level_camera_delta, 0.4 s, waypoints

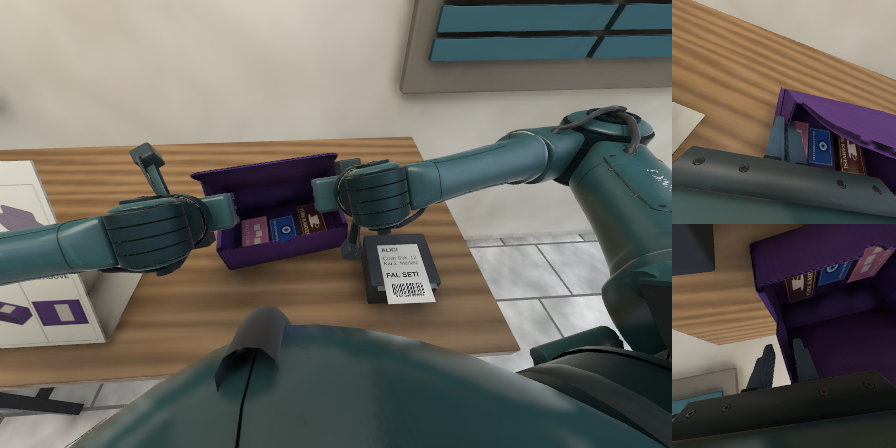R 3 304 357, -20 61 77, -97 -2 -24, 26. L -222 314 313, -20 61 77, 97 0 25, 2. Base. Head -14 49. Camera 1232, 0 75 66, 100 0 0

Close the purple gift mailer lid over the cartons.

R534475504459488517500 L500500500501500500498 B500500500
